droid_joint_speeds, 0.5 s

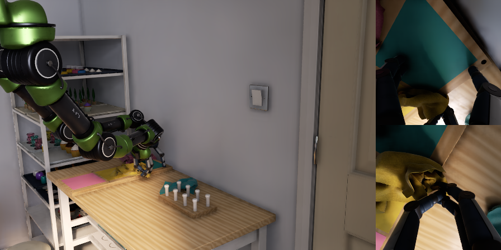R joints -25 33 60 42 -89 73, 603 115 811, 20 15 -97, 61 -79 0, 0, tips 0 6 140, 12 9 150, -12 -7 142. L joints 5 32 63 -146 73 -60, 696 212 811, 1 1 -100, 62 -78 0, 124, tips 0 70 145, 12 -71 145, -12 -72 145. Torso joints 600. Base. Camera -204 -1303 1383, 59 78 -21, 80 -60 -3

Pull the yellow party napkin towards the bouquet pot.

[0.00, 0.00, -0.01, -0.02, -0.03, -0.05, 1.00, 0.000, 0.000, 0.000, 0.000, 0.000, 0.000, 0.000, 0.000, 0.000, 0.00, 0.00, 0.00, 0.00, 0.00, 0.00, 0.14, 0.000, 0.000, 0.000, 0.000, 0.000, 0.000, 0.000, 0.000, 0.000, 0.000, 0.000, 0.000, 0.000]
